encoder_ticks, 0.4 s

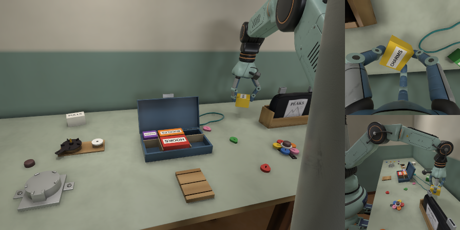R joints 22 38 60 5 70 -74, 569 -230 89, 1 0 -100, 63 78 0, 52, tips 0 -48 146, 22 16 151, -21 16 151. Torso joints 155. Base. Camera -95 313 386, 84 -31 -44, -33 -94 4
2299,2486,2731,2100,2850,1207,52,0,-48,146,22,16,151,-21,16,151,155,0,0,2048

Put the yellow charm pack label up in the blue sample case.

2253,2350,2964,2095,2744,1434,37,0,-37,144,21,10,150,-20,10,150,155,0,0,2048
